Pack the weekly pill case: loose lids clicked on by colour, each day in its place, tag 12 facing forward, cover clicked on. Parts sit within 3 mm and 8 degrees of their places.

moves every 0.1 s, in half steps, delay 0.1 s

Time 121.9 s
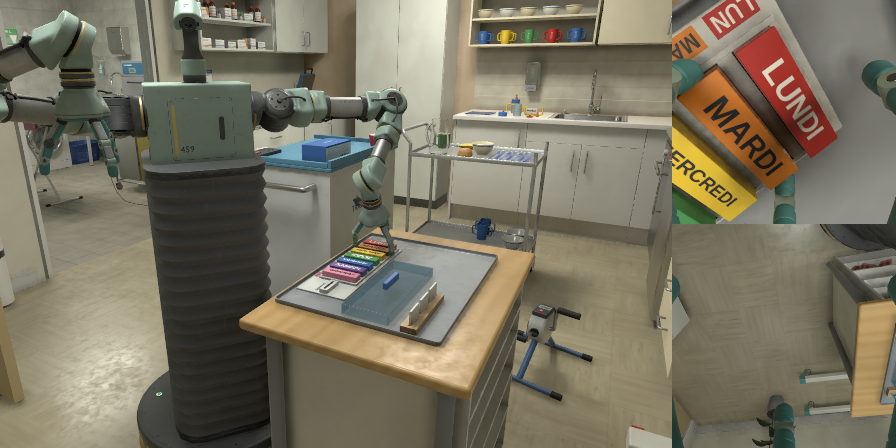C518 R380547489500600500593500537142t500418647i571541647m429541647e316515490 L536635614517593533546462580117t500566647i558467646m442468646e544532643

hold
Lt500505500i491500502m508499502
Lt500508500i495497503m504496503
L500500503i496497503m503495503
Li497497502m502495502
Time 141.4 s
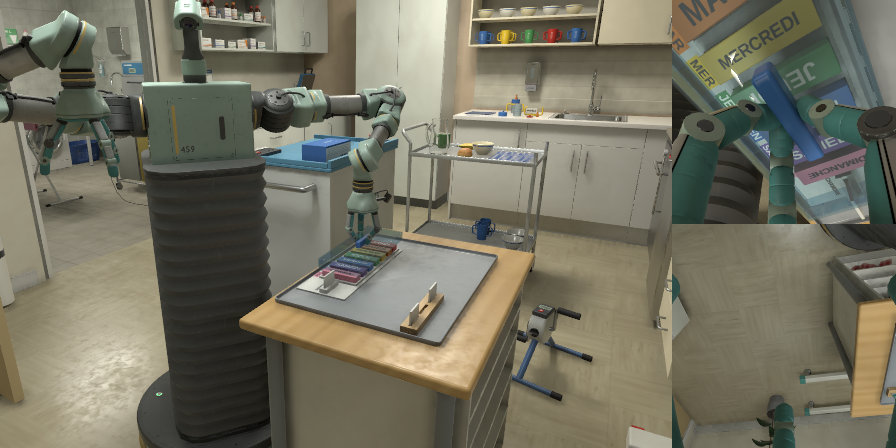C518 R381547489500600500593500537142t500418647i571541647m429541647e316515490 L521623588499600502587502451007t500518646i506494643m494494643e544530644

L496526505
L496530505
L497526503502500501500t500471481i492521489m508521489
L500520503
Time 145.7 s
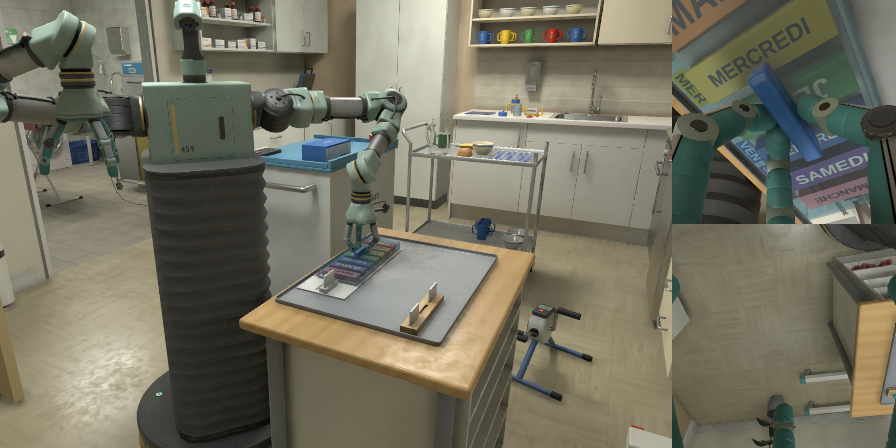C518 R380547489500600500593500537142t500418647i571541647m429541647e316515490 L521632590499600500588501452014t500520646i508490644m492490643e544533642

Lt500513501i515496503m485496503
L499494502t500509501i507498502m493498502
L499486502t500513501i507497501m493497501
L503472500t500517500i515492501m487493501
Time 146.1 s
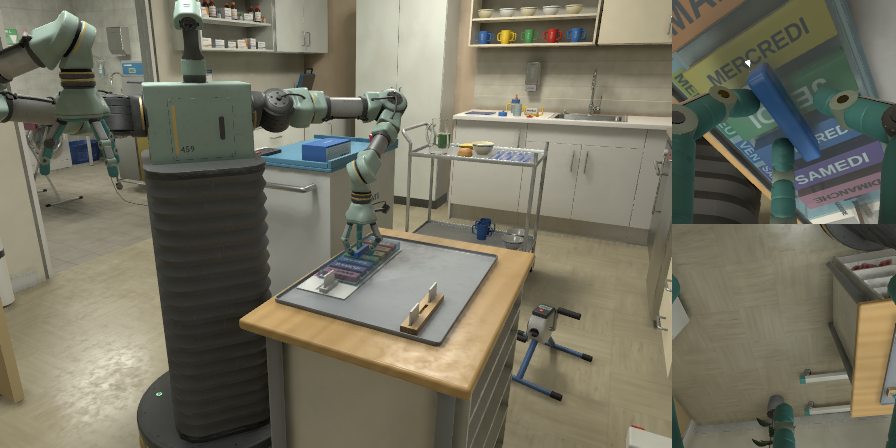C518 R381547489500600500593500537142t500418647i571541647m429541647e316515490 L521632590499600500588501452043t500533646i524486646m476486646e544533642

L507456498t500518500i520489500m481489500
L513440497t500520500i523487500m477487500
L515428497t500522500i524486499m475486499e487470528
L519422495t500523501i524486500m475486500e485470534
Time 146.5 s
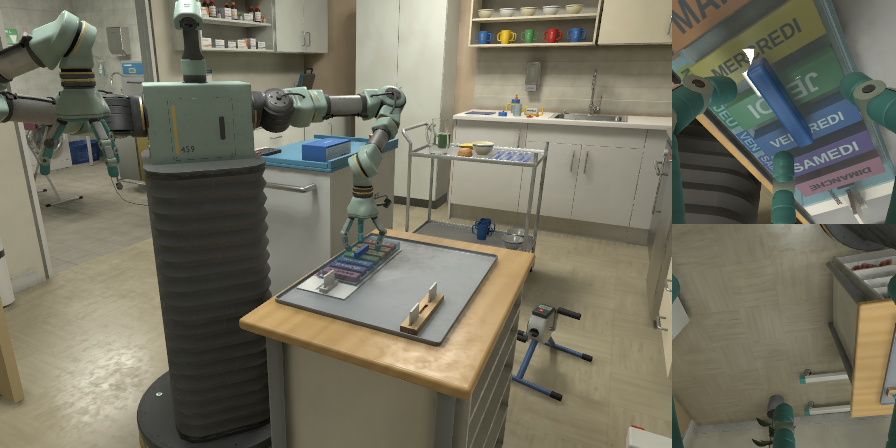C518 R381547489500600500593500537142t500418647i571541647m429541647e316515490 L522626589499600500588501452083t500553647i542476647m459476647e543529645

L523420493t500521500i522487499m477487499e485474531
L526420493m485492500e486476527
L526420493t500507499e487478523
L528420491i502499500m498499500e488482521
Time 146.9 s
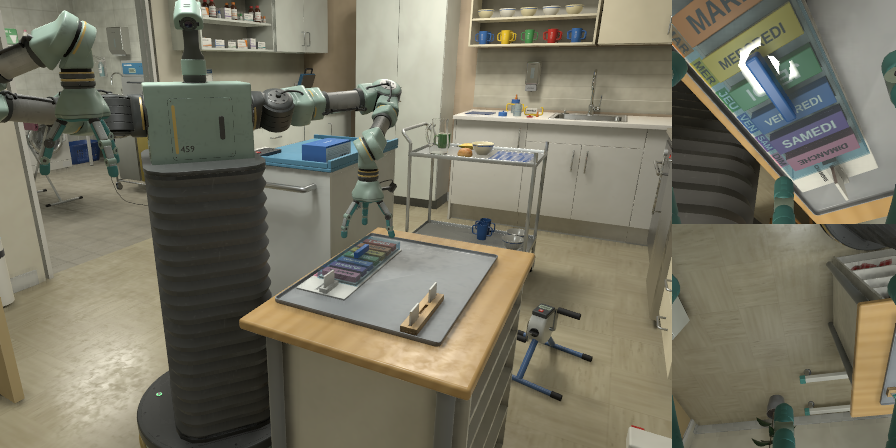C518 R381547489500600500593500537142t500418647i571541647m429541647e316515490 L526614588499600500588501452142t500580647i569460647m431460646e541525650

L528420491
L526426493
L523434493
L517452495
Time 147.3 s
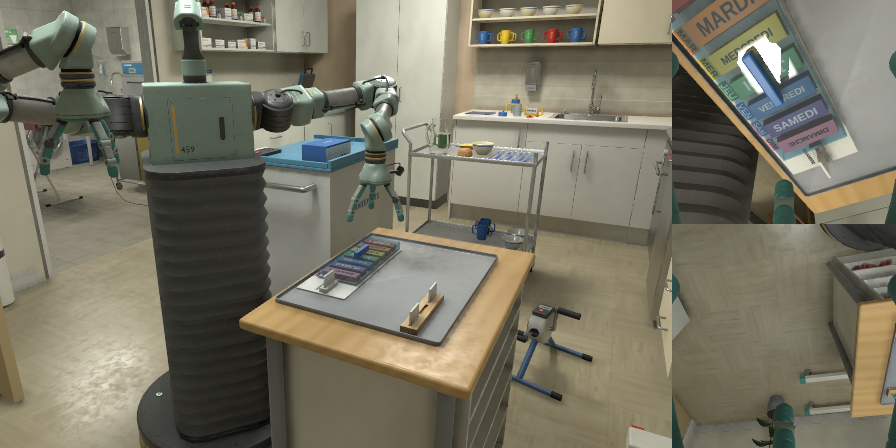C518 R381547489500600500593500537142t500418647i571541647m429541647e316515490 L531601587499600500588501452142t500583646i571459646m429459647e539521654

L511468496
hold
hold
hold
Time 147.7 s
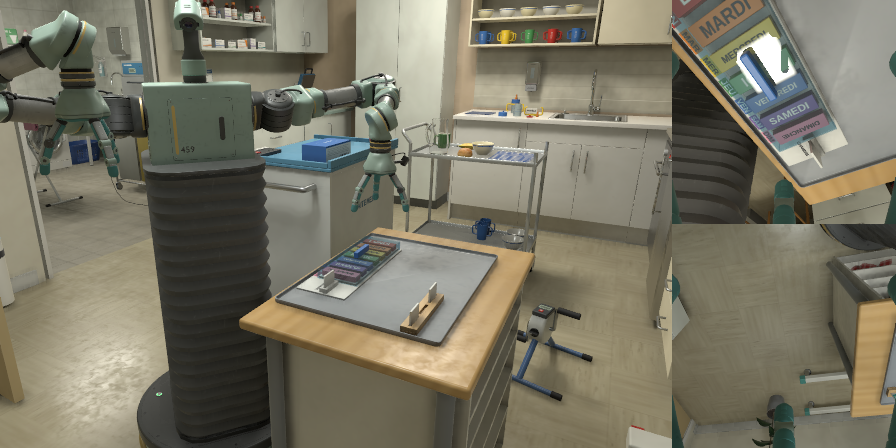C518 R381547489500600500593500537142t500418647i571541647m429541647e316515490 L533595586499600500588501452142t500583646i571459646m429459647e538520654

hold
hold
hold
hold
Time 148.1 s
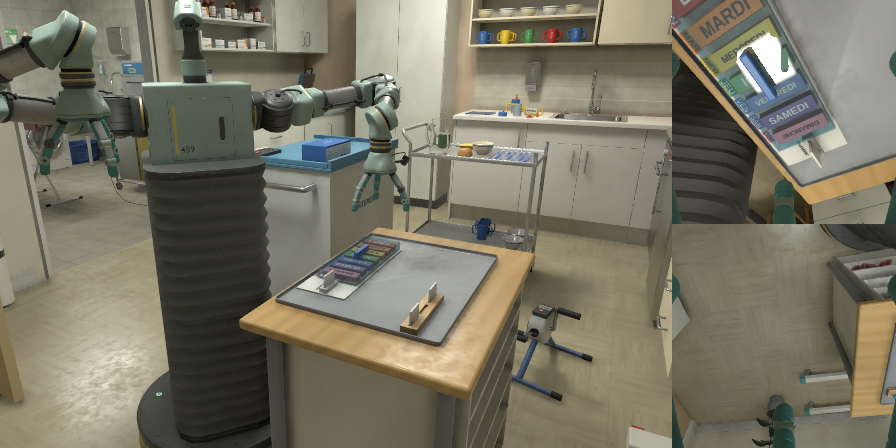C518 R381547489500600500593500537142t500418647i571541647m429541647e316515490 L533595586499600500588501452142t500583646i571459646m429459647e538520654

hold
hold
hold
hold
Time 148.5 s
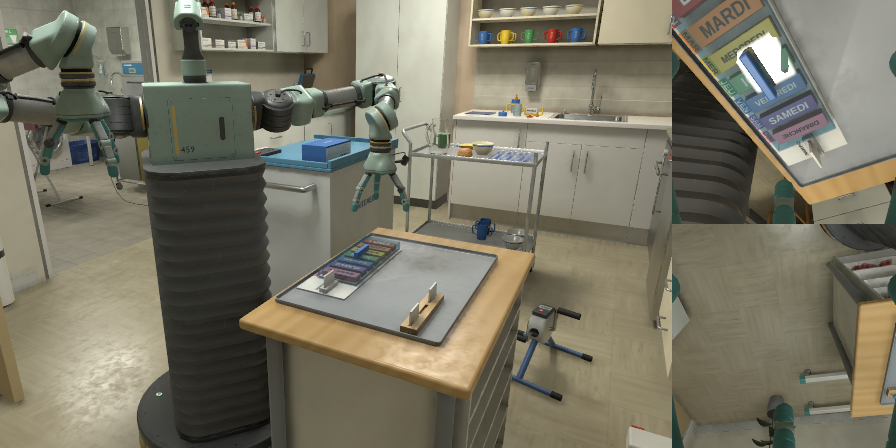C518 R381547489500600500593500537142t500418647i571541647m429541647e316515490 L533595586499600500588501452142t500583646i571459646m429459647e538520654

done
